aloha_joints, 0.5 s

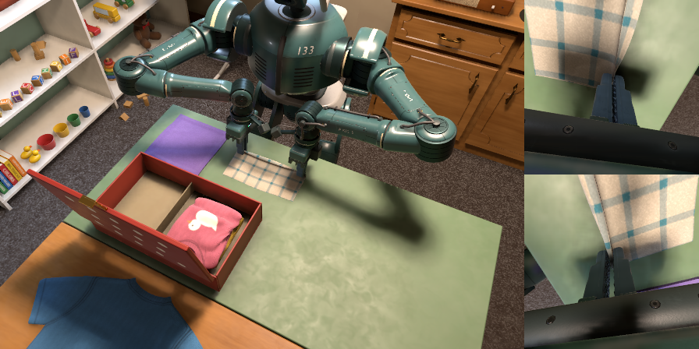R joints 90 28 -98 137 -102 87 25, 274 -70 18, 10 -1 -99, 99 -9 11, 7. L joints 97 42 -105 141 79 -80 4, 289 128 18, 10 -1 -99, -99 9 -10, 2. Torso joints 285. Base. Camera 996 314 946, -56 -25 -79, -39 92 -1
[1.688, 0.738, -1.838, 2.460, 1.373, -1.395, 0.073, 0.02, 1.570, 0.482, -1.716, 2.390, -1.773, 1.518, 0.445, 0.07, 0.285, 0.000, 0.000, 0.000]

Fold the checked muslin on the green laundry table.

[1.685, 0.738, -1.834, 2.451, 1.400, -1.395, 0.059, 0.13, 1.566, 0.484, -1.710, 2.385, -1.754, 1.514, 0.434, 0.13, 0.285, 0.000, 0.000, 0.000]
